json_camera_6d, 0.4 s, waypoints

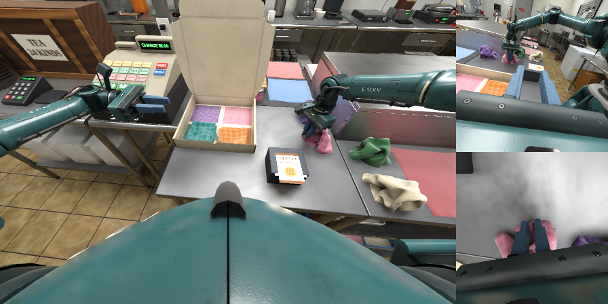R 326 -74 629, 0 61 79, -36 -74 57, 10. L -185 -133 430, 100 8 -6, -10 78 -61, 28. Base. Head 0 52. Camera 496, 0 -62 -79
{"right": {"position": [0.326, -0.074, 0.629], "rotation": [-0.932, 0.288, -0.218, -0.361, -0.736, 0.572], "gripper": 0.010}, "left": {"position": [-0.185, -0.133, 0.430], "rotation": [0.004, -0.615, -0.788, -0.098, 0.784, -0.613], "gripper": 0.028}, "base": [0.000, 0.000, 0.000], "head": [0.001, 0.908]}

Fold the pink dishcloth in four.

{"right": {"position": [0.321, -0.103, 0.591], "rotation": [-0.932, 0.288, -0.218, -0.361, -0.736, 0.572], "gripper": 0.000}, "left": {"position": [-0.185, -0.133, 0.430], "rotation": [0.004, -0.615, -0.788, -0.098, 0.784, -0.613], "gripper": 0.028}, "base": [0.000, 0.000, 0.000], "head": [-0.002, 0.906]}
